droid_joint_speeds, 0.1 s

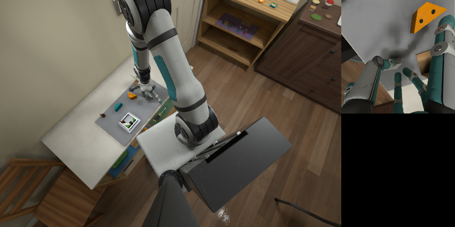R joints -2 39 125 4 15 56, 472 21 66, 3 2 -100, 55 -84 0, 24, tips 0 -20 147, 111 -36 131, 11 16 146, -12 16 147, -112 -36 130. Torso joints 756. Camera -11 156 896, 30 -20 -93, -55 -83 0

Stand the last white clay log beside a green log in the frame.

[0.00, 0.12, -0.05, 0.02, -0.07, -0.02, 0.85, 0.000, 0.000, 0.000, 0.000, 0.000, 0.000, 0.000, 0.000, 0.000, 0.000, 0.000, 0.000, 0.000, 0.000, 0.000, 0.000]
